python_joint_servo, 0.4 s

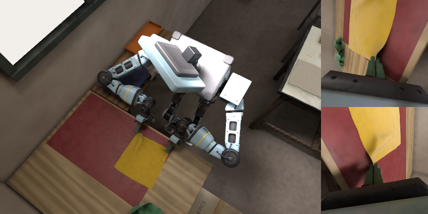R joints 95 43 -101 137 10 -92 8, 449 -153 19, 75 0 -67, 67 1 75, 2. L joints 93 32 -98 133 11 -94 9, 448 79 20, 74 -8 -67, -67 0 -74, 2. Torso joints 380. Base. Camera 770 235 1364, -37 -24 -90, -54 84 0
right.servo_j([1.659, 0.756, -1.758, 2.399, 0.181, -1.607, 0.139])
right.gripper.move(0.002)
left.servo_j([1.629, 0.555, -1.712, 2.316, 0.200, -1.645, 0.155])
left.gripper.move(0.002)
torso.move(0.380)
base.move(0.000, 0.000, 0.000)

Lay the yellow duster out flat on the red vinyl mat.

right.servo_j([1.660, 0.762, -1.738, 2.401, 0.226, -1.618, 0.146])
right.gripper.move(0.000)
left.servo_j([1.630, 0.549, -1.712, 2.313, 0.202, -1.641, 0.150])
left.gripper.move(0.005)
